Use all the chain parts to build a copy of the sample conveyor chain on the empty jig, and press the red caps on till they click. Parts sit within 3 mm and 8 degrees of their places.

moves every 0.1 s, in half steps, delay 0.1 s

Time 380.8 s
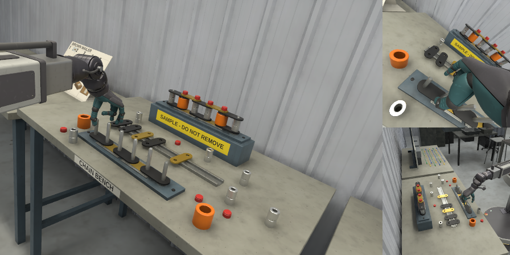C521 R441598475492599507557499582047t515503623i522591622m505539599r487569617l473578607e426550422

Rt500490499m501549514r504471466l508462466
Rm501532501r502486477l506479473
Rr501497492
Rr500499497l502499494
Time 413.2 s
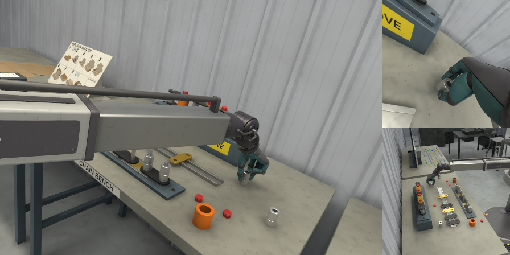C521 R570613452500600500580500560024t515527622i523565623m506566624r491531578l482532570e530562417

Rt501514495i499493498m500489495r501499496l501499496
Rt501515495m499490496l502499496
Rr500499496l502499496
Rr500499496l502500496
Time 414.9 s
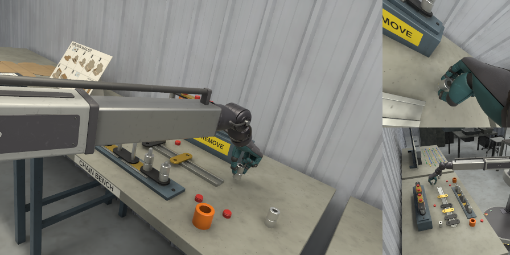C521 R558606452500600501580500560021t515527622i523564622m506563623r492529565l483531557e519556416

R388462494t501520494i499491498m500488495r500500498
R386464496t501520493m499487495
R388466496
R386466496
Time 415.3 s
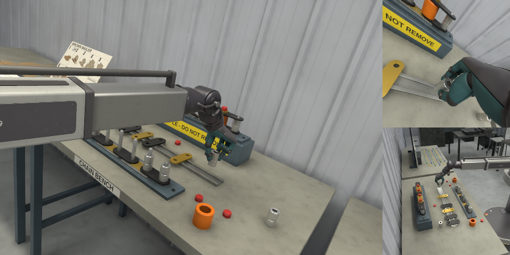C521 R534598451501600501580499560021t515527622i524563623m506563623r492529564l483531557e496549413

R384464494
R386464494
R386464496
R386464496
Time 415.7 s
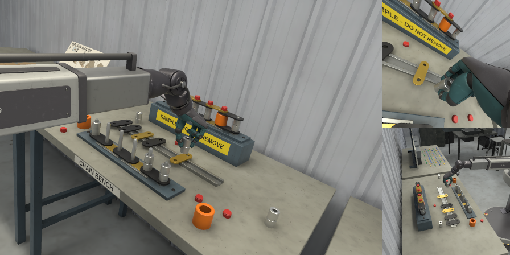C521 R508591449501600501580499560021t515528622i524563623m506563623r492529564l483531557e472543410

R386466496
R392468496
R400472496
R416486496
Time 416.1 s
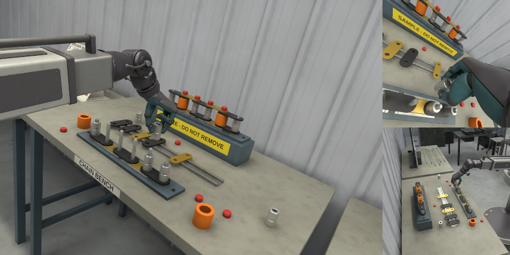C521 R485584448501600501580499560021t515528622i524563623m506563623r492529564l483531557e451538407

R436508498
R460518498
R484512500
R498502500
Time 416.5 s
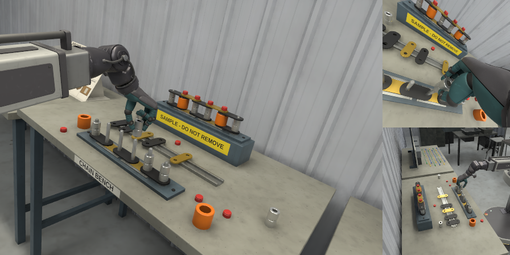C521 R475586448501600500580499560021t515528622i524563623m506563623r492529564l483531557e443540406

hold
hold
hold
hold
R504500500
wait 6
R502508498
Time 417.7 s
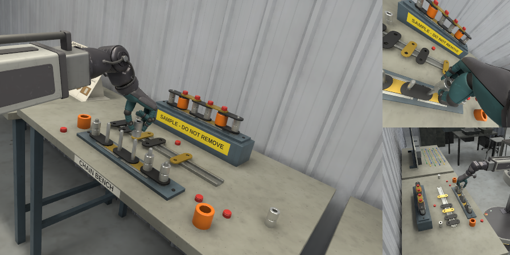C521 R475586448500600500580500560021t515528622i524563623m506563623r492529564l483531557e443540406

R502516498
R502520498
R502522500
R502530500
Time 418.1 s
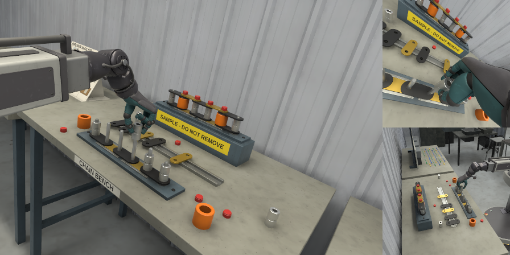C521 R475590448500600500580500560021t515528622i524563623m506563623r492529564l483531557e443543406

R502538500
R502546500
R502548500
R502548500
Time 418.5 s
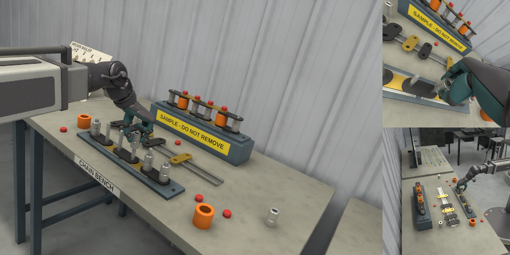C521 R475599448500600500580500560021t515528622i524563623m506563623r492529564l483531557e443551406

R502542500
R502526500
R502514500
R502506500
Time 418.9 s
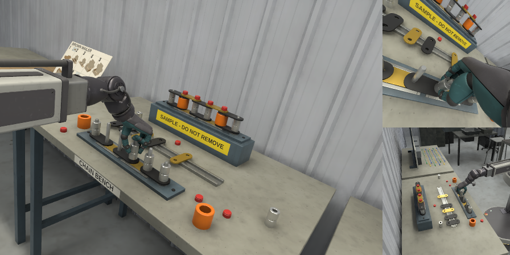C521 R475607448500600500580500560021t515528622i524563623m506563623r492529564l483531557e443557406

hold
hold
Rt501510497i499495499m500493497r500500499
Rt500499500i500499500m500499500r500500499
R502498500i500501500m500501500r499500500
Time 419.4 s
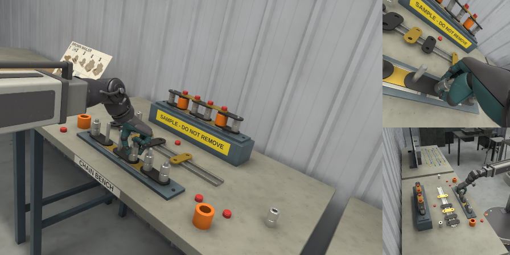C521 R475607448500600500580500560021t515527622i524563623m506563623r492529564l483531557e443557406

Rm500501500r499500500
Rt500500499i500501500m500501500r500500499
Ri500502500m500501500r500500499
Rt500496500i500505500m500505500r501500500l500500501
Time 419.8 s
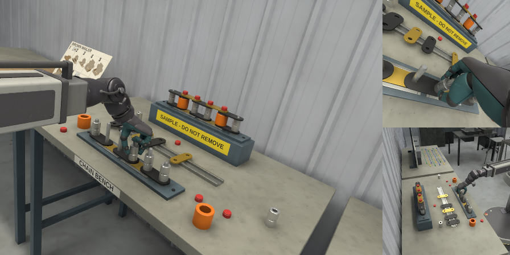C521 R475607448500600500580500560025t515525621i524565623m506565624r492529565l483531557e443557406

Rt500492500i500509500m500512499r500500503l500500502
Rt500489500i500512500m500514499r499502510l499501507
Rt500489500i500513500m500513499l500500507
Rt500491501i500511500m501510500r499502509l500500510
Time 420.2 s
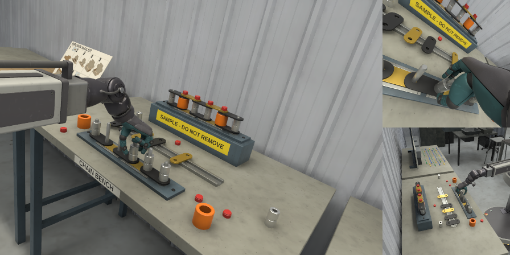C521 R475607448500600500580500560048t515515621i524577623m506579623r492530572l482531562e443557406

Rl500501508
Rt500498500r500501503
Rm500501500
R502480500
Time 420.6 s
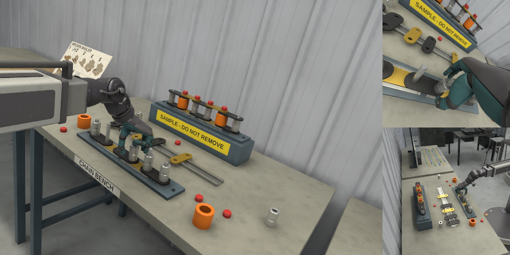C521 R475607448500600500580500560059t515510622i524584623m507584623r491531578l482532569e443557406

R502446500
R514420494l500500501
R536408486
R566428474
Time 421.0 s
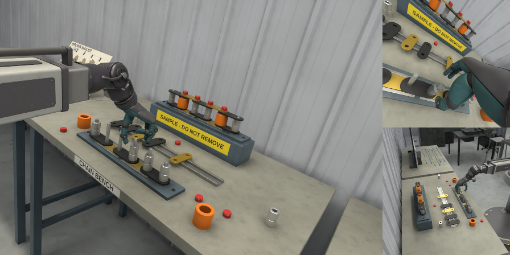C521 R478591446500600500580500560059t515510622i524584623m506585623r491532578l482532570e446544405

R592468464
R608500456
R612514454
R612518454
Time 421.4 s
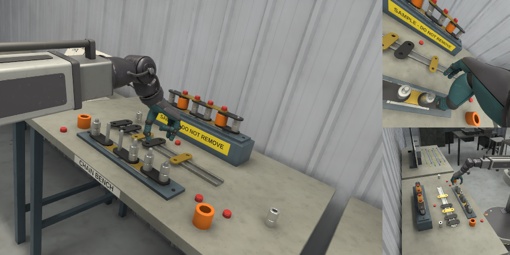C521 R499588438499600500580500560059t515510622i524584623m506585623r491532578l482532570e464541399

R612520454
R612518454
R612518456
R612520454
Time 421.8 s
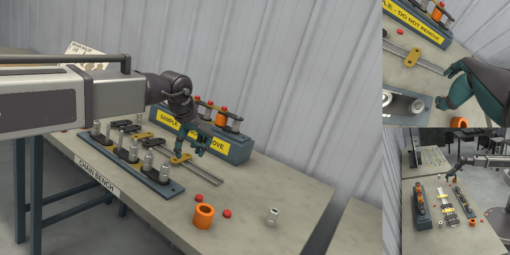C521 R524592428499600500580500560059t515510622i524584623m506585623r491532578l482532570e485545392

R610518454
R610518454
R610518456
R610520456
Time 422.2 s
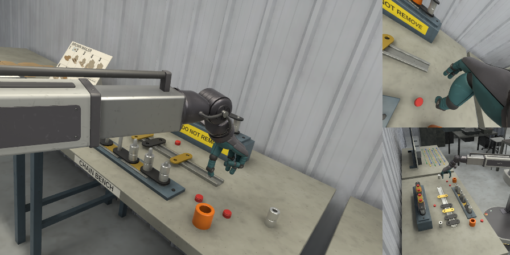C521 R547596418499600500580500560059t515510622i524584623m506585623r491532578l482532570e507548384

R610518454
R604516458
R594516462
R582514466
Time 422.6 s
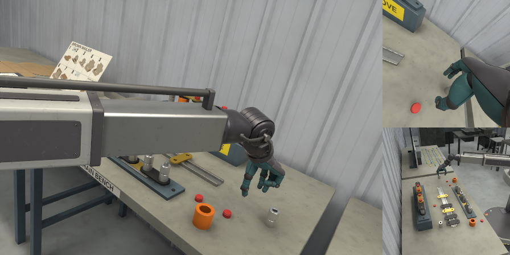C521 R570600408499600500580500560059t515510622i524584623m506585623r491532578l482532570e528551378

R570512472
R548508480
R522502492
hold
